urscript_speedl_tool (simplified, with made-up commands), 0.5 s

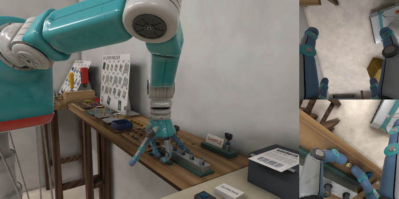R 31 298 675, 0 100 -1, -43 1 90, 16, tips 0 -15 111, 90 0 114, 0 14 111, -94 0 110. L -712 57 1272, 0 100 0, 96 0 -26, 126, tips 0 73 123, 73 0 123, 0 -73 123, -73 0 123. Base. Camera 294, 0 18 98, 100 0 0

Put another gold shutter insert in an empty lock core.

right: speedl(in_tool([-0.002, -0.001, 0.000, 0.00, 0.00, 0.00]), a=5)
right: rq_move(255)
right: set_thumb([0.000, 0.019, 0.000])
right: set_index([0.003, 0.000, -0.002])
right: set_middle([0.000, -0.018, 0.000])
right: set_ring([0.000, 0.000, 0.000])
left: speedl(in_tool([0.000, 0.000, 0.000, 0.00, 0.00, 0.00]), a=5)
left: rq_move(0)
left: set_thumb([0.000, 0.000, 0.000])
left: set_index([0.000, 0.000, 0.000])
left: set_middle([0.000, 0.000, 0.000])
left: set_ring([0.000, 0.000, 0.000])
set_base([0.000, 0.000, 0.000])
